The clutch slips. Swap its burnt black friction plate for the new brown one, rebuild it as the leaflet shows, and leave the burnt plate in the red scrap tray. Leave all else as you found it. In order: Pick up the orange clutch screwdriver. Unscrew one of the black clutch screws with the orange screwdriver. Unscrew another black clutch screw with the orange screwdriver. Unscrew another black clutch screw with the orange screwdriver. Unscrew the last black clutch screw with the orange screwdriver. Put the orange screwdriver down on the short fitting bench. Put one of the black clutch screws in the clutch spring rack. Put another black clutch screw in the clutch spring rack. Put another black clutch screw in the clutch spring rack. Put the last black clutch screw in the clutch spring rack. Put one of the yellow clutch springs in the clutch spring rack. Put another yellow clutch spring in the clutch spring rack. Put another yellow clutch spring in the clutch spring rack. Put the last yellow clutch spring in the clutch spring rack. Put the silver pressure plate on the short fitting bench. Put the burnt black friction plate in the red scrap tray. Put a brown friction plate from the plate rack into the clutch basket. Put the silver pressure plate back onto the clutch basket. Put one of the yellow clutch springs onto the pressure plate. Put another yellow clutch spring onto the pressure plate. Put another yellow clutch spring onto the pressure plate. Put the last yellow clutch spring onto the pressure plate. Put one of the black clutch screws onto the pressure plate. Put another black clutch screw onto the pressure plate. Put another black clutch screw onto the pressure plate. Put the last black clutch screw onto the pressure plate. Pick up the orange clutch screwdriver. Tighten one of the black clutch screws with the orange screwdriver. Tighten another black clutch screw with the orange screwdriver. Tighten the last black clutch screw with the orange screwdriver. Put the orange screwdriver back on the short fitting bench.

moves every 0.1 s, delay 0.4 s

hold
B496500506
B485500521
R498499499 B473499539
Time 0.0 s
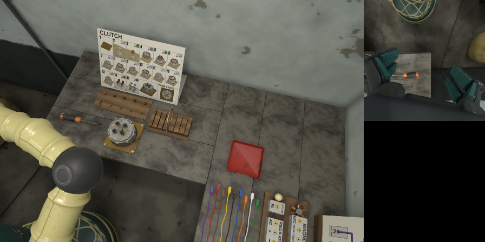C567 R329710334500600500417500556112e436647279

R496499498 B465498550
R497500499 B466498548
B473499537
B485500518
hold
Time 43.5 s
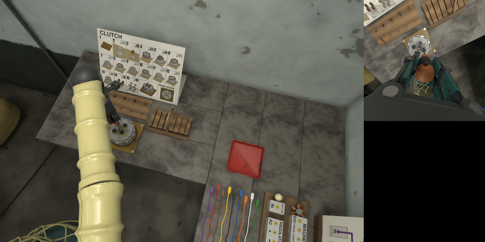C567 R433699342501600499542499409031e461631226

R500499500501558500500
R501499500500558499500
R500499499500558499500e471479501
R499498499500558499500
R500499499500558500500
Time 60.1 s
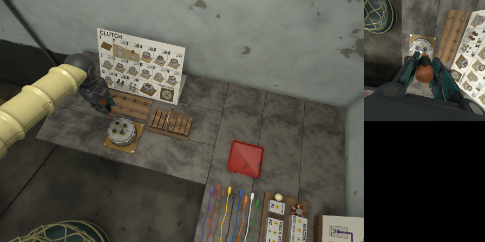C567 R426700353502600499542500591031e389602246

R500503500499476499500
R500503500499451499500
R501503500499442500500
R501503500500441501500e548505486
R500503500500441501500
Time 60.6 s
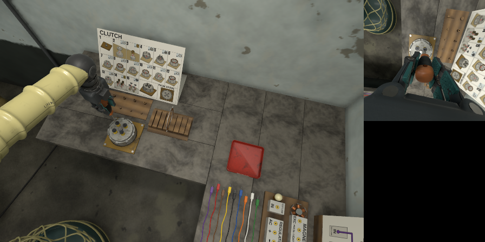C567 R426701353502600499539500592031e389602246

R500503500499441501500
R500503500499440501500e549515490
R500503500499440501500
R501503500499440501500
R501503500499441501500e544522494
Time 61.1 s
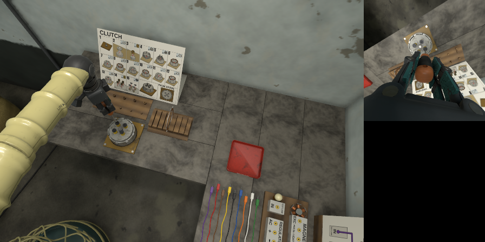C567 R426701353504600501448501585031e409604240

R500503500499441501500
R501503500499441501500
R501503500499441501500e535527499
R501503500500441500500
R501503500500441500500
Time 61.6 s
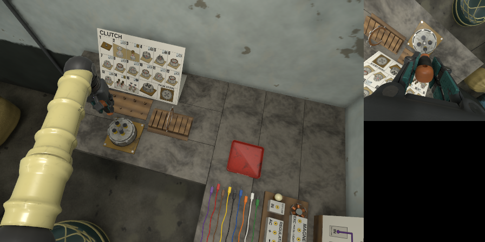C567 R426701353501600503402502481031e432612236

R501503501499443500500e526526504
R500503501499443500500
R501503501499444501500
R501503500500444501500
R500503500500443500500e516523506
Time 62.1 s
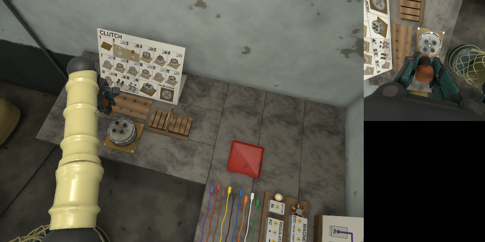C567 R426701353498600502470501405031e448624235

R500503501499444500500
R501503501499444500500
R501500500500458500500e509515504
R501495499500480500500
R501494499500509500500
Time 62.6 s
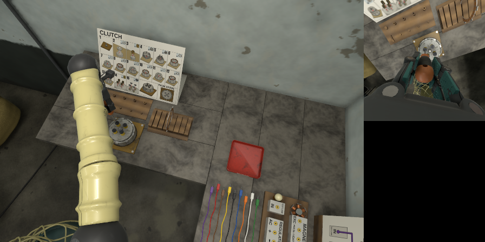C567 R426701354498600499560501420031e458636238

R499495499501534499500
R497497498501548499500e492483494
R499498499500553500500
R501499501500555500500
R501499501500556500500e485482495
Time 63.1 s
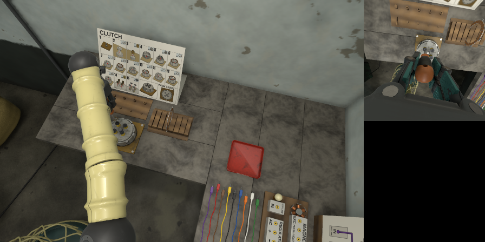C567 R427700354498600497591501458031e460641239

R500498500500555500500
R500499500500555499500
R500499500500555499500e480478496
R500499499500557499500
R501499499500557500500
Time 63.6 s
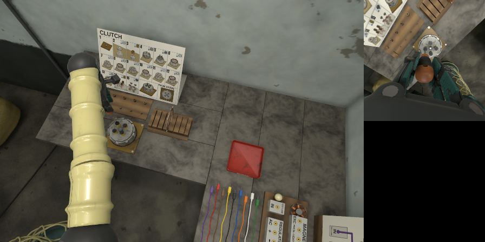C567 R427699353497600500505500400031e454631236

R500499499500557500500e472478499
R499499499500558499500
R499500499500559499500
R499499499500558500500e465480503
R500499499500558500500
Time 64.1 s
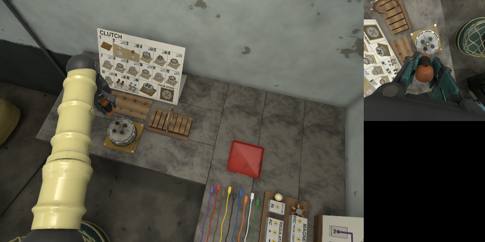C567 R427699353499600502416500446031e442619235

R501499499500558499500
R499498500500557499500e458486508
R498498500500557499500
R499500499500557500500
R499501499500558500500e457494513
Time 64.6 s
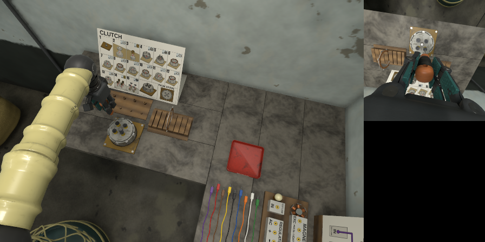C567 R427699353501600502414500551031e423608236

R499499499500558499500
R499500500500552499500
R499505501500531500500
R499509502500510500500
hold
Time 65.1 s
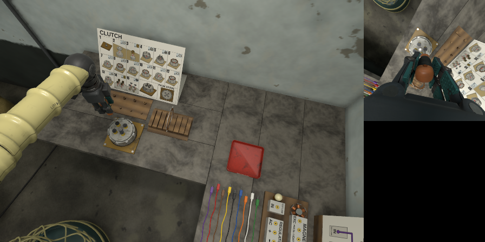C567 R427699353502600499494501600031e400602242

R500503500
hold
hold
R500503500499476499500e520500494
R500503500499451499500
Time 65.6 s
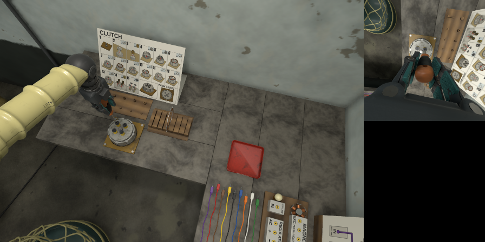C567 R426700353502600499542500591031e389602247

R501503500499441500500
R502503500499441501500
R500503500499440501500
R500503500499441501500e550512487
R500503499500441501500
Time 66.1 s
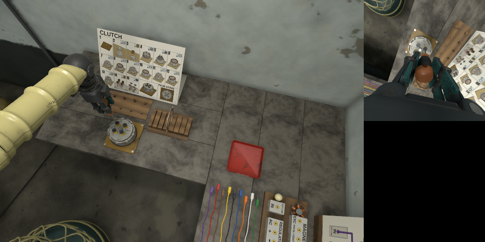C567 R426700353504600499499501600031e396602244

R500503499499441501500
R500503500499441501500
R500503500499440501500e545524495
R501503499499440501500
R501503499499441501500
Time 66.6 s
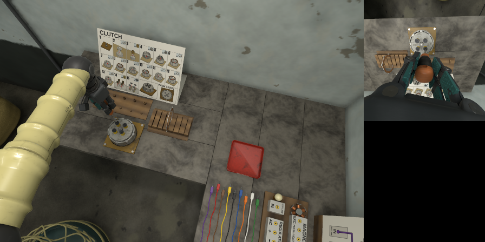C567 R426700353503600503411502545031e419607237

R501503500499442500500e535527501
R501503500499443500500
R501503500499443500500
R501503500499443500500
R501503501499443500500e523526506
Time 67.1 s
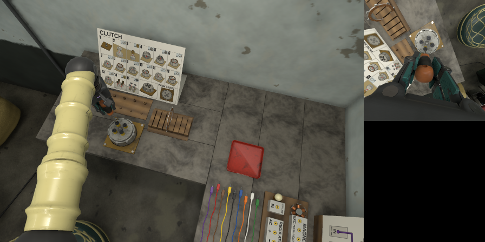C567 R426700353499600504419502442031e440617234

R501503501499443500500
R501503501499444500500
R500503501499444500500e514523507
R500503501499443500500
R501503501500443500500
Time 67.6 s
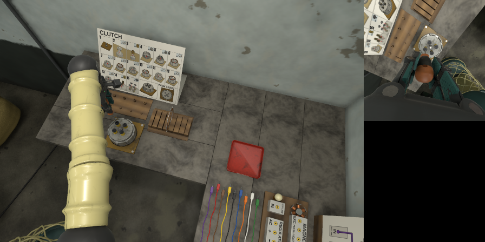C567 R427700354497600501509501400031e453630236

R501500500500456500500e509514504
R500496499500478499500
R500493498500505499500
R499494498501531500500
R498496498501548500500e493485493
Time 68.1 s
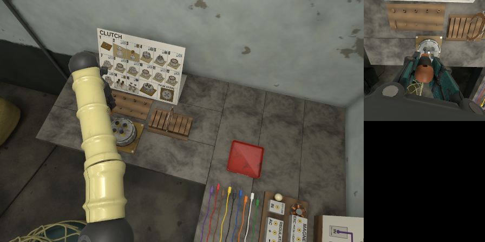C567 R427700354497600497590501456031e460640239

R499499499500554499500e491484494
R500500501500555500500
R500499501500555500500
R500498500500555500500e484480494
R500498500500555499500
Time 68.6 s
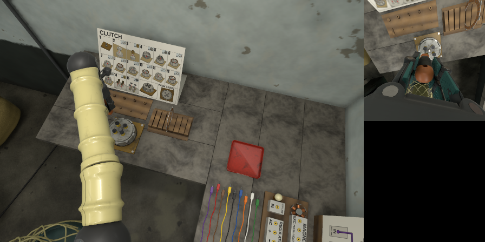C567 R426699353497600499564501423031e459638238

R501500500500555499500
R500499500500555500500e479479496
R500499499500556500500
R501499499500557499500
R500499499500557499500e470477500
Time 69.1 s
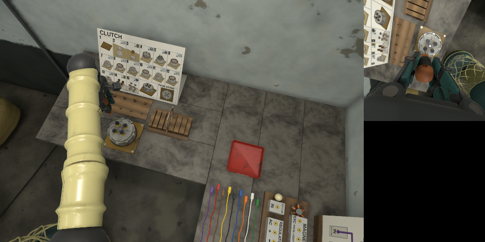C567 R427699353497600501477501403031e450627235

R498498499500558499500
R500499499500558500500
R500499499500558500500e462481505
R499499499500558499500
R499499499500558499500
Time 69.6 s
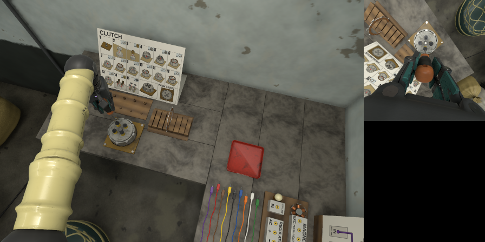C567 R427699353500600503404501472031e436615234

R499499500500558500500e458489510
R499499500500558500500
R500500499500558499500
R499499499500557499500e457496514
R498499500500555499500
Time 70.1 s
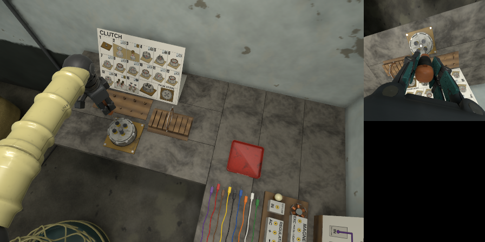C567 R427699353503600501440501580031e415605238

R499504501500536500500
R499508502500514500500
R500507500
hold
hold
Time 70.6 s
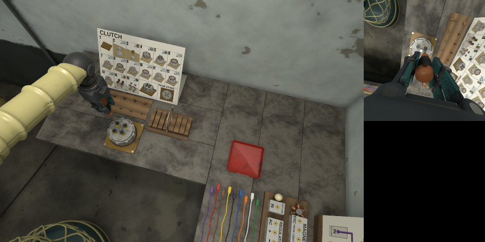C567 R426699353503600498537501593031e392602245

hold
R500503501499475500500
R500503500499451500500e538502489
R501503500499442500500
R501503500499441501500
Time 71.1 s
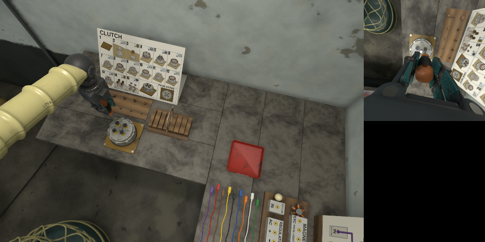C567 R426700353503600498543500590031e389602246

R500503500499441501500e548508487
R500503500500441501500
R501503500500440501500
R500503500499441501500e548519491
R500503500499441501500
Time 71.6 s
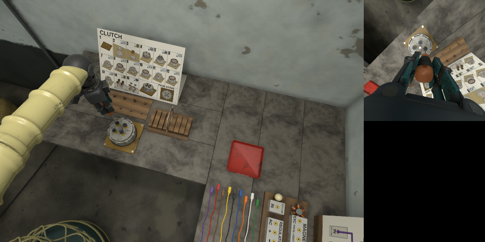C567 R426700353504600500457502590031e405603241

R501503500499441501500
R501503499499441501500
R501502499499440500500e539526498
R501503500499441500500
R501503500499443501500
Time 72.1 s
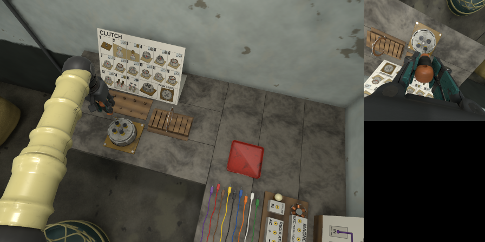C567 R426700353502600504400502504031e428611235

R501503500499444501500
R501502500499443500500e525526504
R501503500499443500500
R501503501499443500500
R500503501500444500500e517524507
